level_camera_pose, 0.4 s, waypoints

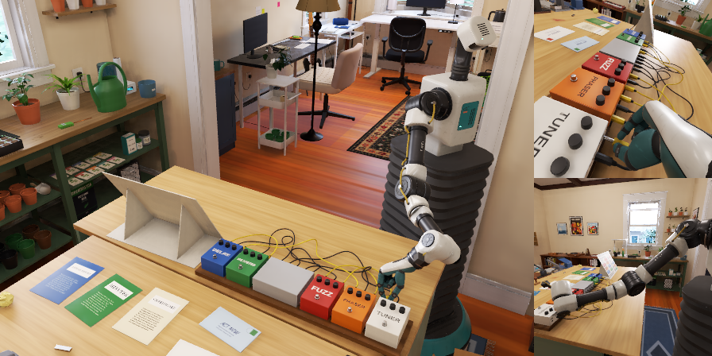R 372 998 1062, -14 93 -33, -84 7 54, 0, tips 15 37 124, 16 58 125, 7 45 70, -10 40 64, -21 39 57. Base. Camera 1051, 0 48 88, 100 0 0
R593749515486593467416507554000t500500500i500500500m500500500r500500500l500500500 B500500500

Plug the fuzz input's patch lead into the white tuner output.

R594750516486593467416507554008t500494501i499506501m500500503r500500502l500500502
